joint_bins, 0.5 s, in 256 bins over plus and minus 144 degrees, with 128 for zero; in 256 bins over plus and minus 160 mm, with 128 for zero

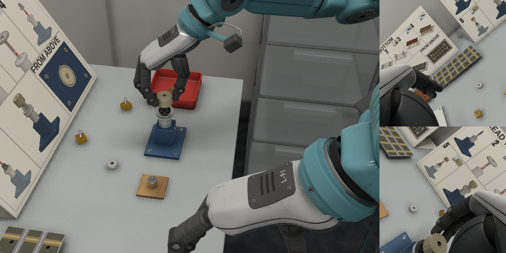R joints 26 36 -25 103 32 -70 17, 512 -258 118, 0 -1 -100, 98 21 0, 22, tips 13 26 124, 25 63 126, 7 64 125. L joints 16 0 -23 139 -11 -115 16, 387 135 228, 0 0 -100, -100 0 0, 96, tips 15 12 123, 21 -106 124, 4 -106 125. Torso joints 368. Base. Camera 427 378 614, 4 -75 -66, -100 -7 1

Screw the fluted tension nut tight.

131 109 128 122 91 101 168 19 129 128 128 128 128 128 128 128 128 128 128 128 128 128 128 128 255 128 128 128 128 128 128 128 128 128 128 128 128 128
